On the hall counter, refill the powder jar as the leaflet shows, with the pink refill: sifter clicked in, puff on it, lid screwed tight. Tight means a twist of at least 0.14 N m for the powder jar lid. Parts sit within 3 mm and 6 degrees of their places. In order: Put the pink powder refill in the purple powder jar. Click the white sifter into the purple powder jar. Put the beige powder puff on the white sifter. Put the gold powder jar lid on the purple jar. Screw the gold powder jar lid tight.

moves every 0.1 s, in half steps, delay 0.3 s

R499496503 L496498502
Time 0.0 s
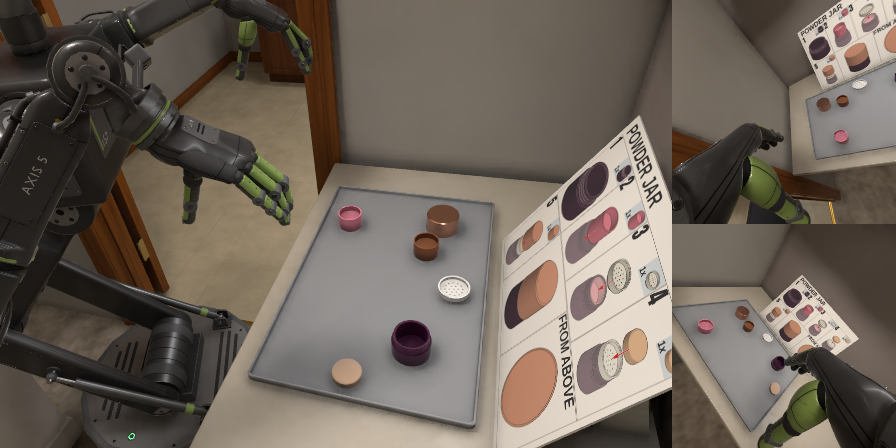C539 R461593379500600500600500508096t515488623i521606624m504606625r487607622l472604602e393594340 L467586471500600501400500493096t515512623i521394624m504394625r487393622l472396602e440563541

hold
Ri501500500r500489501l500498501 L499498503
R496498502i502500500m501500500r500458494l502476507
Ri502500500m502500500r502437467l506446496
Rr503449447l507439468
Rr502477457l505461455
Rl501489465
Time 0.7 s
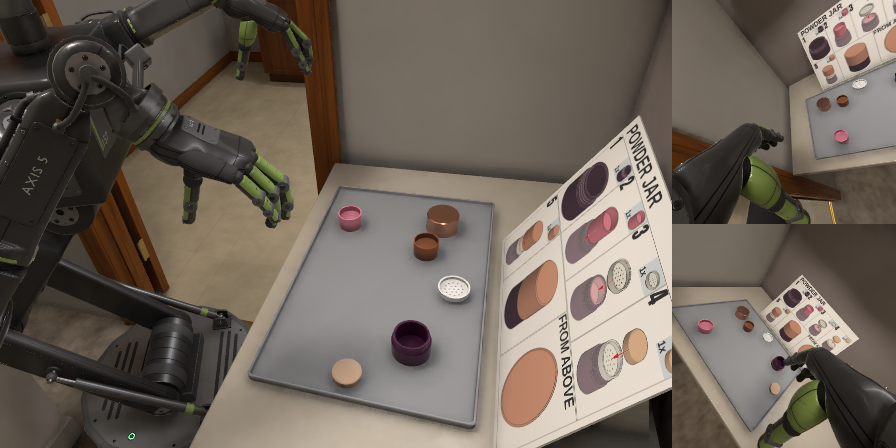C539 R461593379500600500600500508096t515488623i523605624m505606625r488562613l474577609e393593340 L467586471500600501400500493096t515512623i521394624m504394625r487393622l472396602e440563541

Rr500500496l500500486
Rt500501500i501499500m500499500r500500498l501500497
R503502512r500500498l501500498
R509512525i500498501r500501496l500501497
R519526544t500503501i500498501m500497500r500500498l500500498
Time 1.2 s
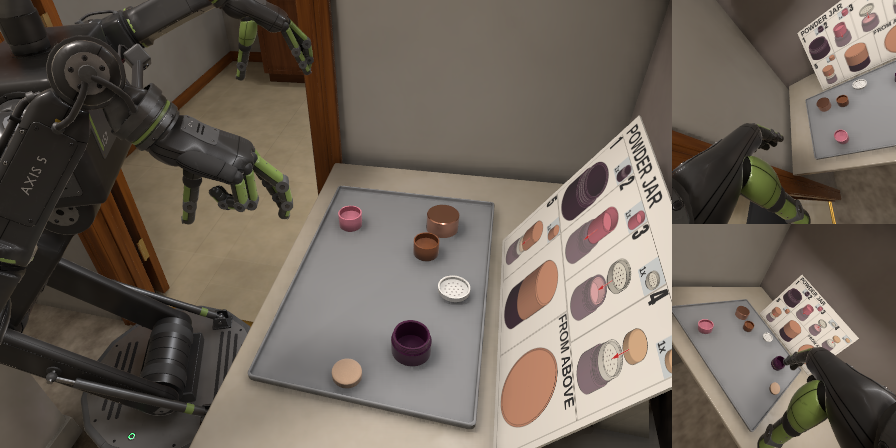C539 R461593379500600500600500508096t515488623i523605624m506606625r490539570l479538563e393593340 L467586471500600501400500493096t515512623i521394624m504394625r487393622l472396602e440563541

R530540563t500503501i500497501m500499500r500501498l500501498
R536548574t500505501i500495500m500495500r500500499
R540550576t500508502i500498501m500498501e557522530
R542550576t500519503i499494502m500492501r500500497l500500498e552522530
R541550574t500503500i500497500m501500500r500500499l501500500
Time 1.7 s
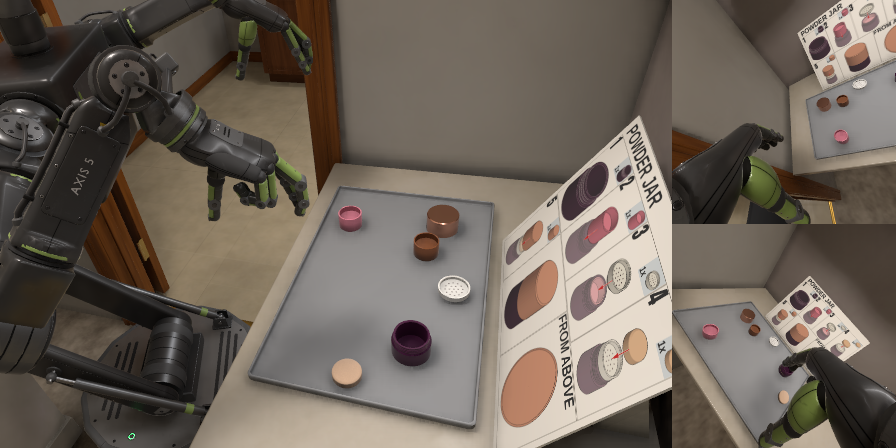C539 R468602391500600500600500508095t515492624i524600626m506603625r490540567l479539560e405601345 L467586471500600501400500493096t515512623i521394624m504394625r487393622l472396602e440563541

R540552576t500508501i500494501m500495500r500500499l500500499
R540550583t500495498i500502498m500497499r500500501l500500501
R541550585i500499498
R540552583t500497498m500496499
R537552580t500501499m500495500 L496498502
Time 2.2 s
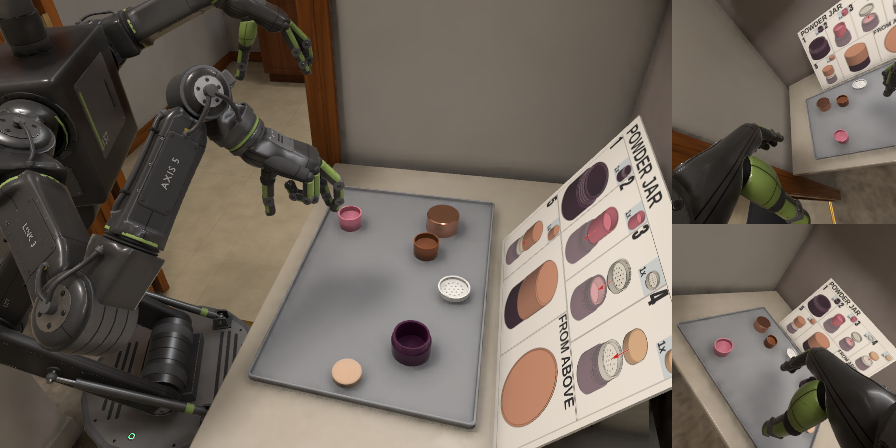C539 R479617412500600500600500508075t515504626i523592628m506596626r490540565l479539559e421609356 L467586471500600501400500493096t515512623i521394624m504394625r487393622l472396602e440563541

R535552576t500504500i501495499m500495500
R535550574t500506500i501493499m500495500
R533548571t500506500i500497499m500495500
R526540561t500505500i500496500m500495500
R518528547t500506500i500496500
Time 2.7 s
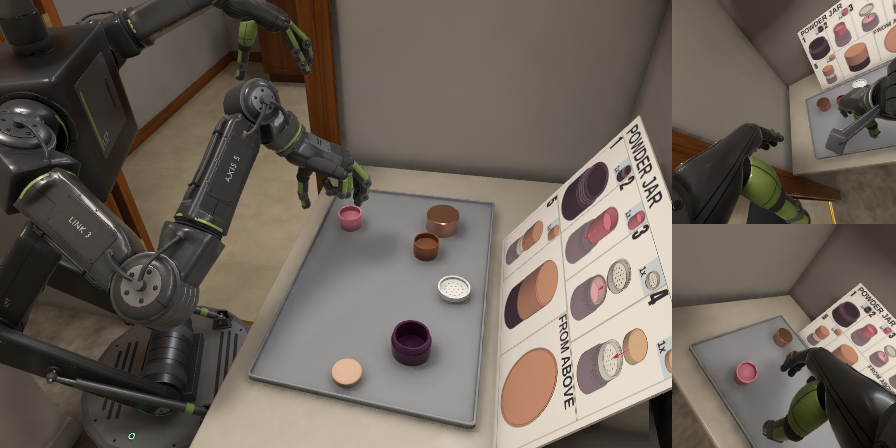C539 R491632434500600500600500508069t515504624i524587626m506590625r490540566l478539559e433618373 L467586471500600501400500493096t515512623i521394624m504394625r487393622l472396602e440563541

R508514527t501516499i499490500m500492499r500501498l501500498
R500504511t500502500i500499500m500499500r500500501l501500500
Rt500497500i500502500r500500501
Rl500500501
Rm500501500
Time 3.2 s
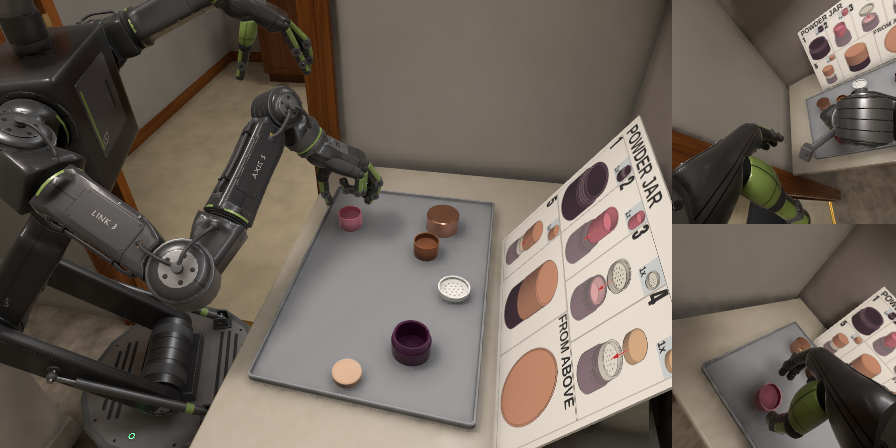C539 R495639444500600500600500508048t516518624i523579625m506581625r490540565l479539558e437622381 L467586471500600501400500493096t515512623i521394624m504394625r487393622l472396602e440563541

hold
hold
R496494502
hold
hold
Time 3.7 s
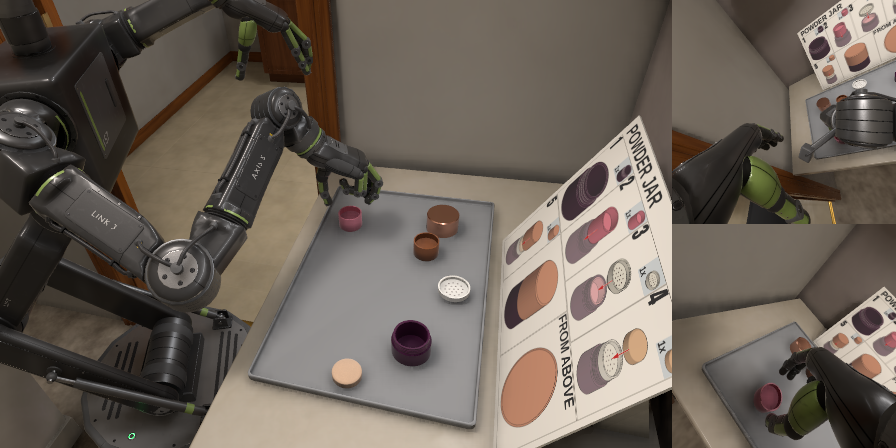C539 R495639444500600500600500508058t515511624i524583625m506584625r490540566l479539559e437622381 L467586471500600501400500493096t515512623i521394624m504394625r487393622l472396602e440563541

R499500503
R499506503
R501516502
R501526502
R499532503t500506500i500495500m500495500
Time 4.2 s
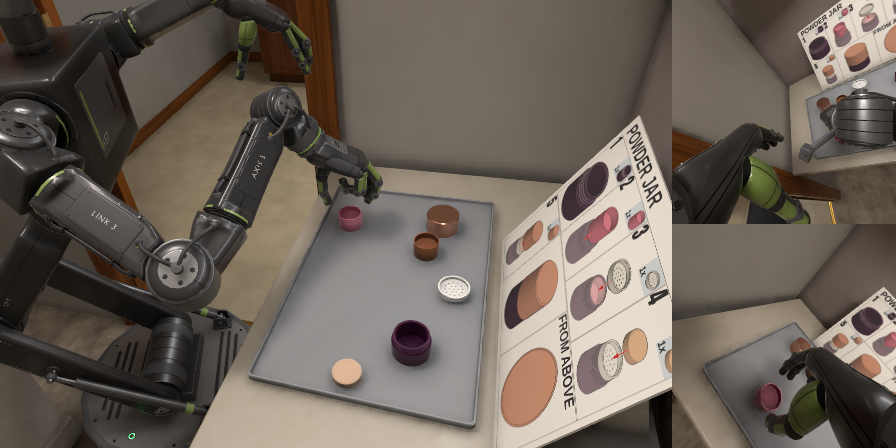C539 R495639444500600500600500508058t515511624i524583625m506584625r490540566l479539559e437622381 L467586471500600501400500493096t515512623i521394624m504394625r487393622l472396602e440563541

R499526503499500498500
R500518500i500495500m500495500
R500508500t500504500i500495500m500495500
Rt500504500i500495500m500495500
Ri500495500m500495500
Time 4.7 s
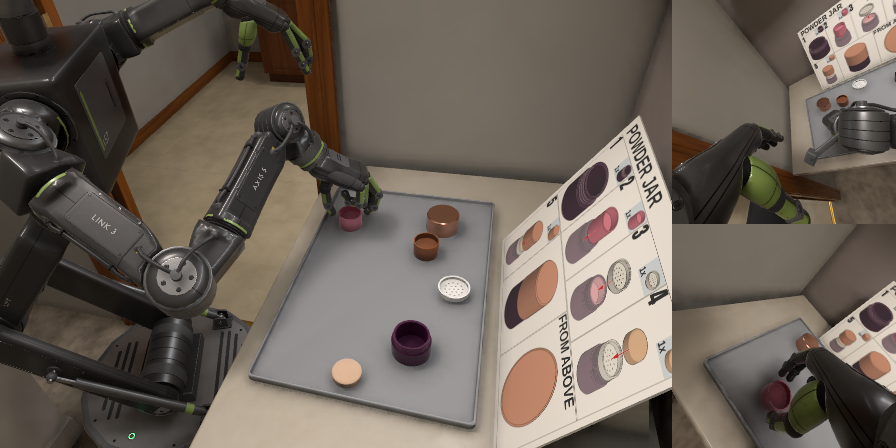C539 R496646444501600500600499508048t515516624i524578625m506579625r490540566l479539559e435625380 L467586471500600501400500493096t515512623i521394624m504394625r487393622l472396602e440563541

Rt500504500i500495500m500495500
Rt500499500i500499500m500499500
R497498503t500505499i500499499m500499499r500500499
Rt500511498i499496499m500497499r500500497l500500498
R496498502500502500500t501515497i499494499m500494498l501500497
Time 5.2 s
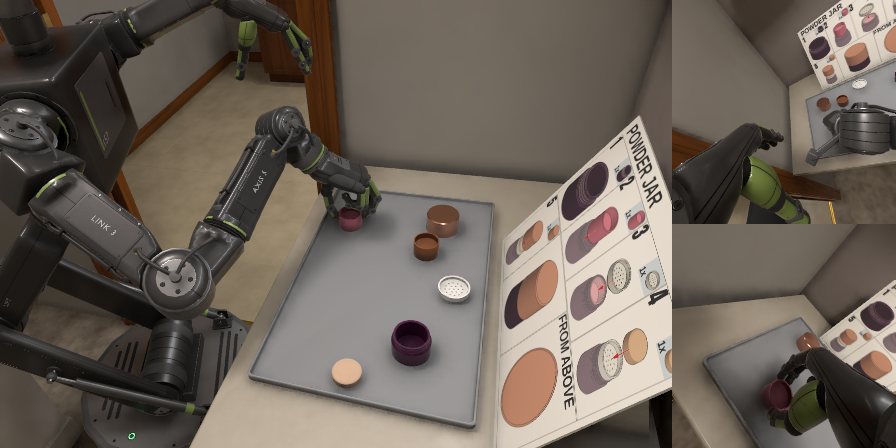C539 R496647444501600500600499508040t515518625i524573626m506574625r490540566l479539559e435625380 L467586471500600501400500493096t515512623i521394624m504394625r487393622l472396602e440563541

R497494499r500500497
R500480491500500500500t501513498i499492499m500493499r500500497l501501497
R503464477500498500500r500500497
R510464443r500500497l500500498
R516470412t501514498m500493498r500500497l500500498e475472443
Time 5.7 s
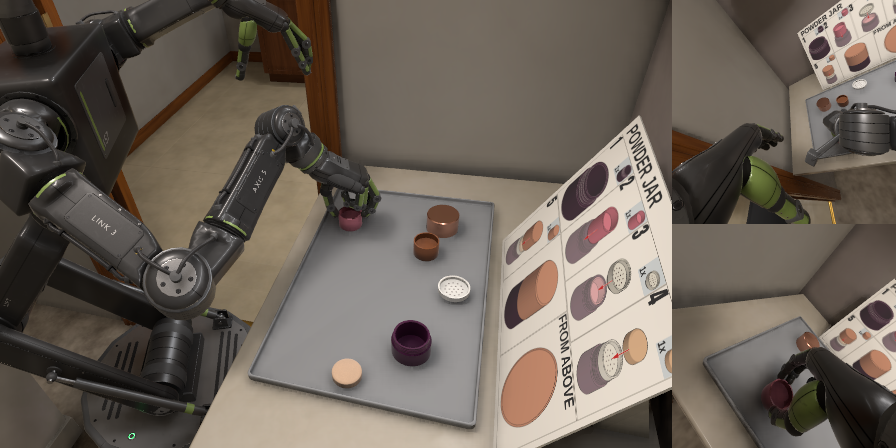C539 R496645443500600500600500507038t515520624i523573625m506574625r490540562l479540556e435625380 L467586471500600501400500493096t515512623i521394624m504394625r487393622l472396602e440563541

R521478397e469470439
R525480393i500494499r500501497l500501498
R525482393
R526480390
R528484394r500501499l500501499
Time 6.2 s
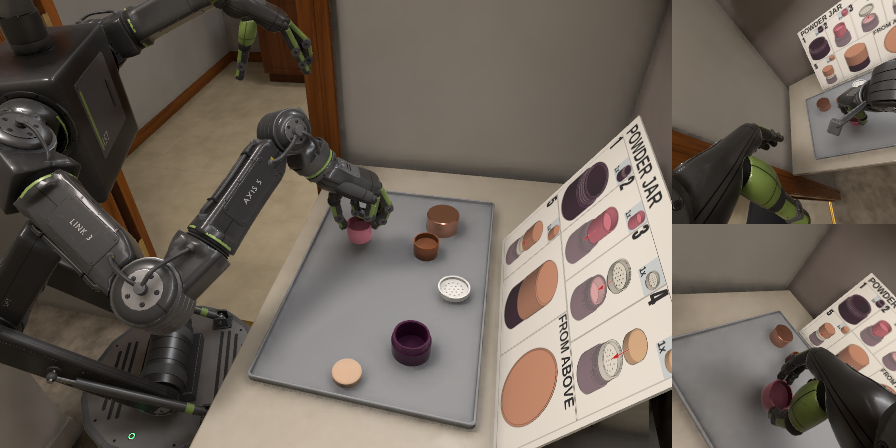C539 R501638421500600500600500508038t515520624i523572625m506573625r490540558l479540553e428618367 L467586471500600501400500493096t515512623i521394624m504394625r487393622l472396602e440563541

R529486396
R525486397
R524484400r499501499
R526482399
R525486402
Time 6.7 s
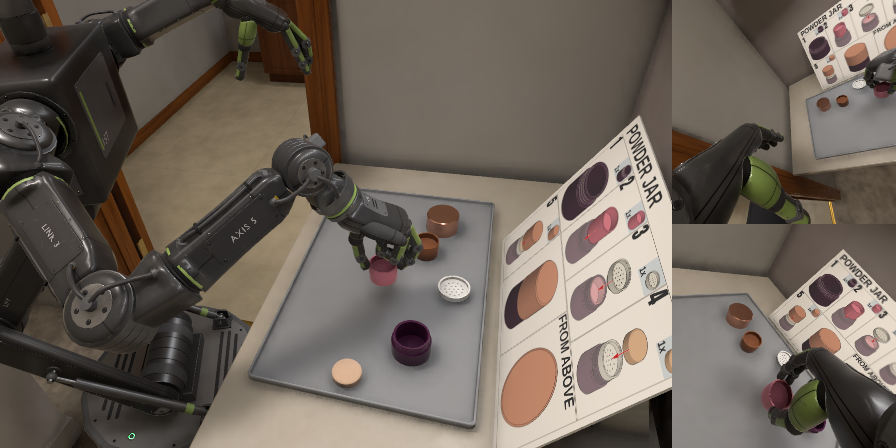C539 R509635391500600500600500508038t515520624i524572625m506573625r490541557l478542551e421612357 L467586471500600501400500493096t515512623i521394624m504394625r487393622l472396602e440563541

R518500427
R508514459
R503512486
hold
R497498503
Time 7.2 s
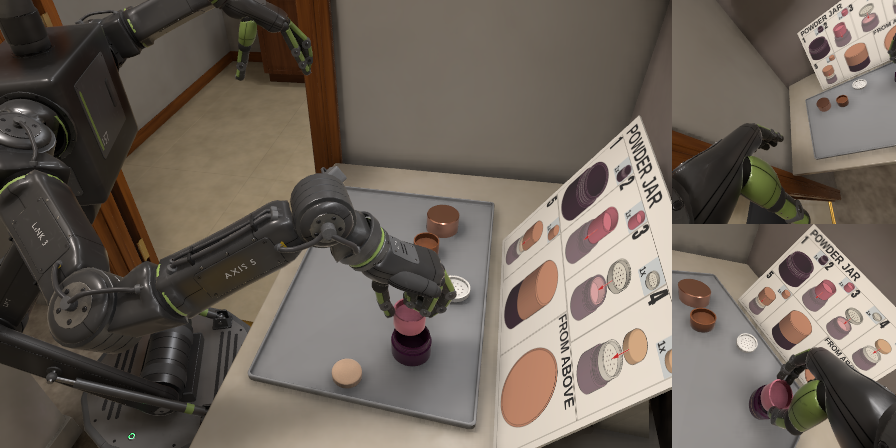C539 R515635369500600500600500508038t515520624i524572625m506573625r490542556l478542551e420609356 L467586471500600501400500493096t515512623i521394624m504394625r487393622l472396602e440563541

hold
hold
hold
R499500503
R501504506t502514497r500501500
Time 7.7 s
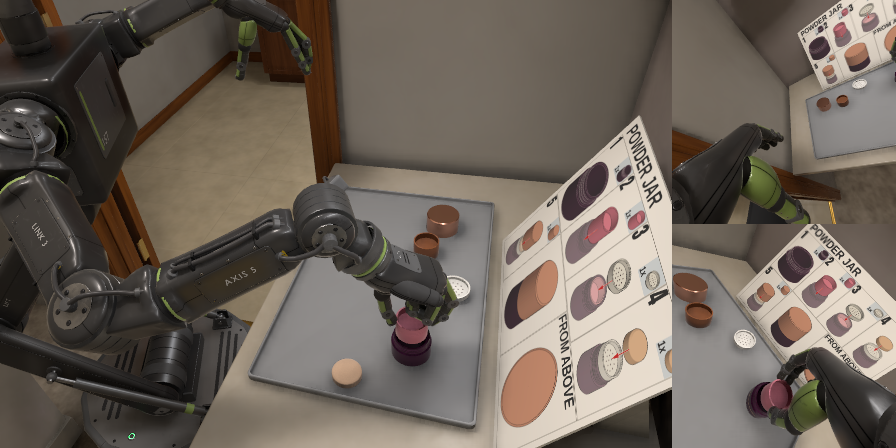C539 R515635369500600500600500508038t515520624i524572625m506573625r490542556l478542551e420610356 L467586471500600501400500493096t515512623i521394624m504394625r487393622l472396602e440563541

R500508509499500498500
R498508505
R498508501
R496508502
R497508503
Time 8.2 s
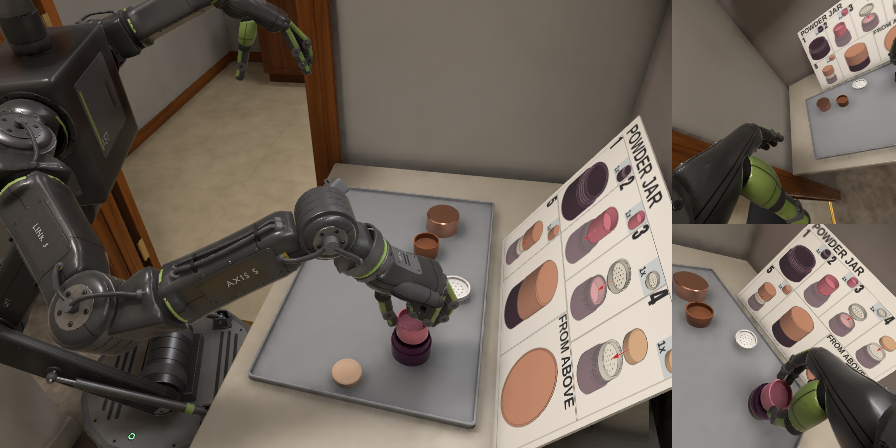C539 R515637369501600500600499508038t516520624i524572625m506573625r490543556l478542551e420611356 L467586471500600501400500493096t515512623i521394624m504394625r487393622l472396602e440563541

R498508501
R499508503
R499506503
R497506503
R496508502
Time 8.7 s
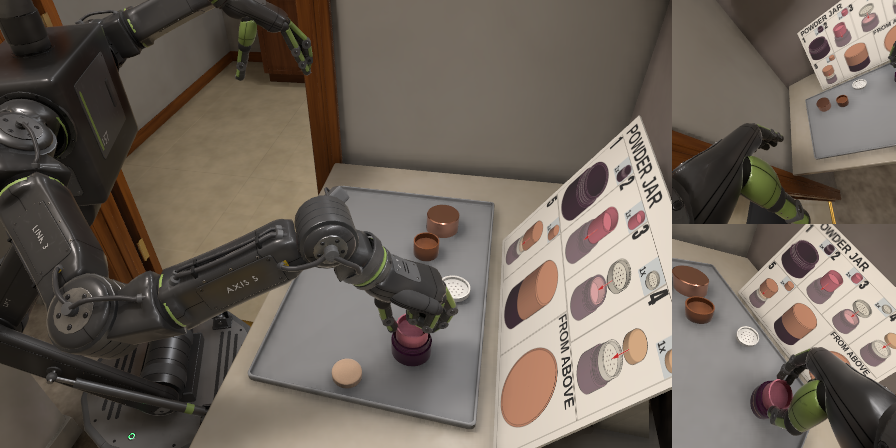C539 R515641369501600500600499508038t516520624i524572625m506573625r490543556l478542551e419612356 L467586471500600501400500493096t515512623i521394624m504394625r487393622l472396602e440563541

R498506501
hold
hold
R496498502t500511498m500495499
R494498502t500504500i500498500m500498500
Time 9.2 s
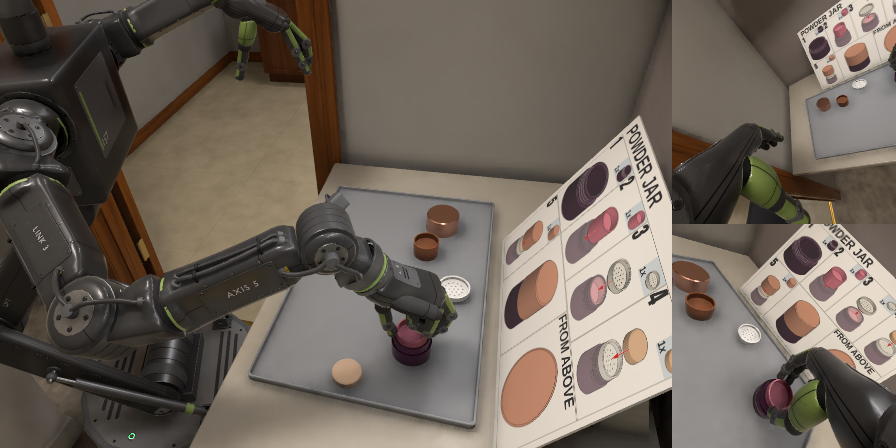C539 R515643369501600500600499508038t516520624i524572625m506573625r490543556l478542551e419613356 L467586471500600501400500493096t515512623i521394624m504394625r487393622l472396602e440563541

R496496502500498500500t500499500i500501500m500501500
R496494502t500497500i500503500m500503500
R496486502t500496500i500505500m500505500
R497476503t500499500i500502500m500502500r500499502l500499501
R503472507501498502500t500492500i500509500m500508500r500498504l500500503
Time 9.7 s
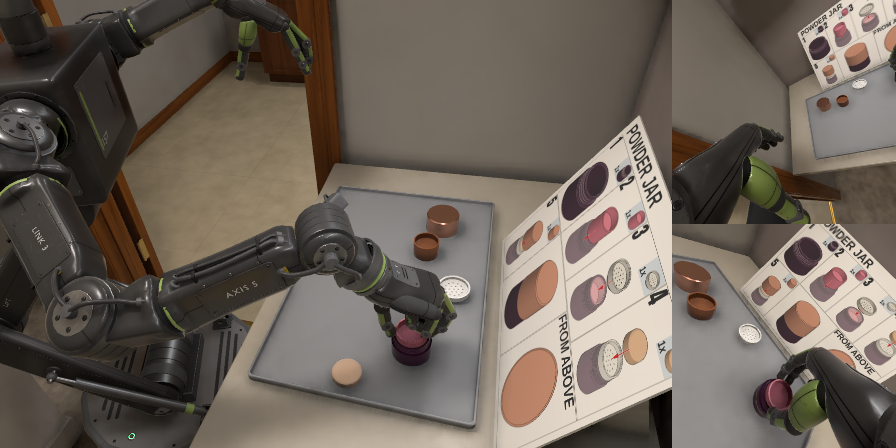C539 R515642369501600500600499509042t516518625i524574626m506575625r490543556l478542551e419613355 L467586471500600501400500493096t515512623i521394624m504394625r487393622l472396602e440563541

R510474518499494503500t499495500i500506500m500505500r500499503l501498505
R524484535498482501500t499492500i500509500m500508500r500499506l500499503
R536496552500468500500r500499505l501498504
R545504568500462500500r500499505
R552504573500462500500r500500502l501499503
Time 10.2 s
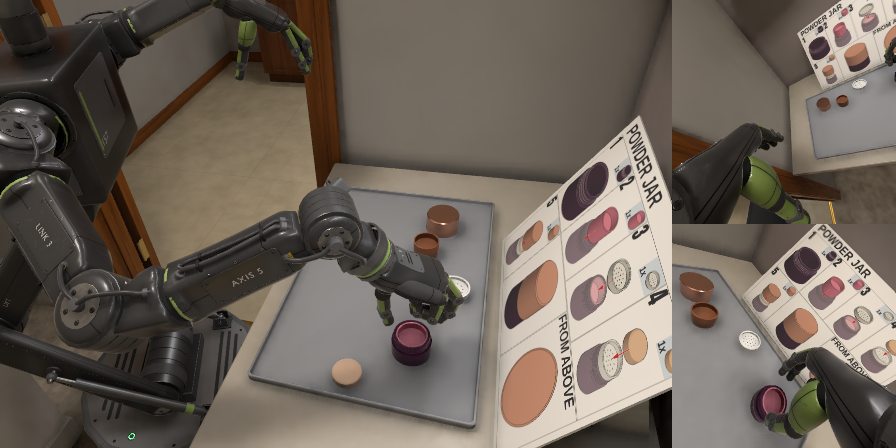C539 R519637374500600500598500519060t515509625i524585626m506584625r490541562l478540556e424611359 L466586471500600501400500493096t515512623i521394624m504394625r487393622l472396602e440563541

R552506573500462500500r500500502
R547508567499464498500
R536506552499472498500
R524504535499482498500
R512500517499492498500
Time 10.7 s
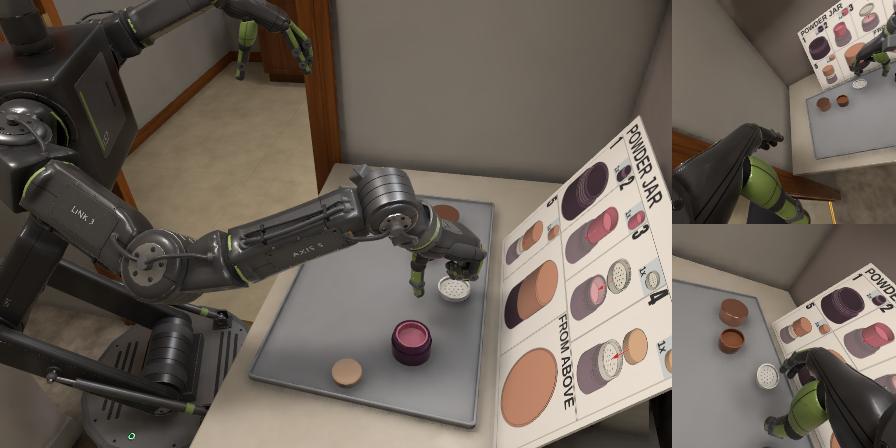C539 R532640391500600500587500549065t515507625i524587626m506586625r490540566l479539559e440607376 L467586471500600501400500493096t515512623i521394624m504394625r487393622l472396602e440563541

hold
hold
R496498502500500500500
hold
hold
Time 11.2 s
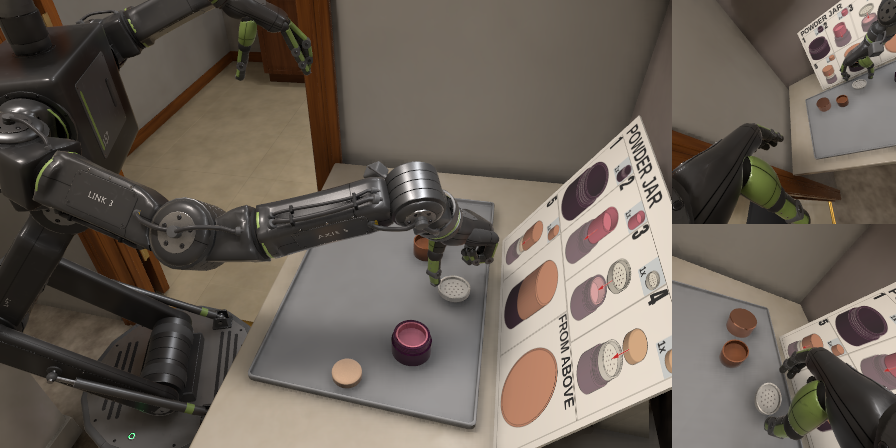C539 R535640396500600500583500556065t515507625i524587626m506586625r490540566l479539559e444604382 L466586471500600501400500493096t515512623i521394624m504394625r487393622l472396602e440563541

hold
hold
R496496502
hold
hold
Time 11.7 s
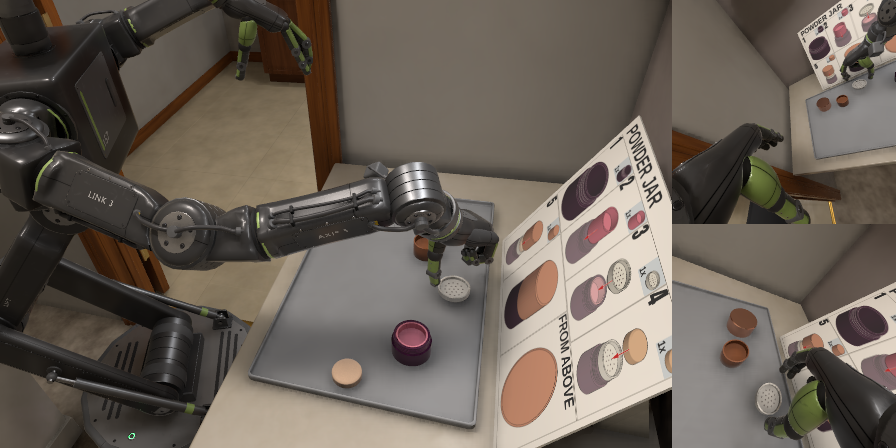C539 R535641396500600500583500556065t515507625i524587626m506586625r490540566l479539559e444604382 L467586471500600501400500493096t515512623i521394624m504394625r487393622l472396602e440563541

R496508502
R496520502
R499532503
R502538504t500504500i499496500m500495500
R502534504
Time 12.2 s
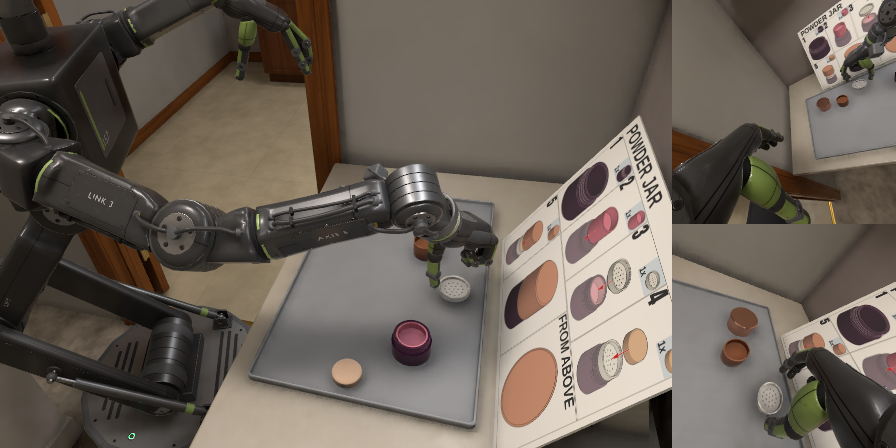C539 R535643396500600500583500556065t515507625i524587626m506586625r490540566l479539559e444606382 L467586471500600501400500493096t515512623i521394624m504394625r487393622l472396602e440563541

R499524503t500504500i500496500m500495500
R497512503t500504500i500496500m500495500
R496502502t500504500i500495500m500495500
Rt500504500i500495500m500495500
Rt500504500i500495500m500495500
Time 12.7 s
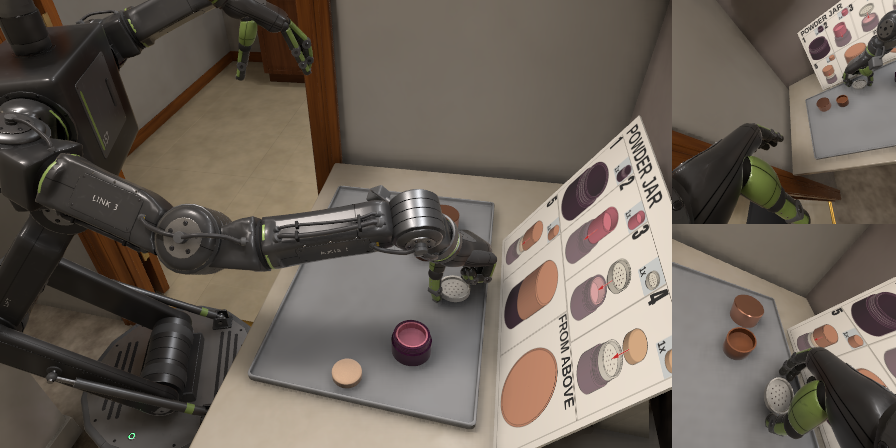C539 R536651396500600500583500556055t515511625i524582626m506580625r490540566l479539559e444608384 L467586471500600501400500493096t515512623i521394624m504394625r487393622l472396602e440563541

Rt500504500i500494500m500495500
Rt500499500i500494500m500501500
Rt500501500i500499500m500499500
R496494502t500509499i500497499m500496499r500500499
R496490502t501518497i499494498m500492497r500500497l500501498
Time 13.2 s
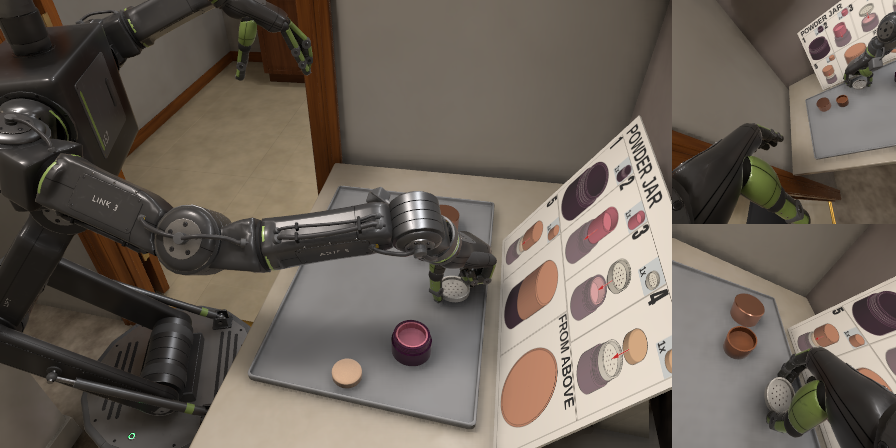C539 R536651396500600500583500556047t515513625i524574626m506576626r490540566l479539559e444608384 L467586471500600501400500493096t515512623i521394624m504394625r487393622l472396602e440563541

R496476502501502497500t502523496i499490498m500490497l501500497
R492460497t502521496m500490497r500500497l501500497
R476448475500504500500t501521496i499489498m500489497r500500497l501501498e481488462
R457442451500508500500r500500497l501500498
R442460432500510500500r500500497l500500498
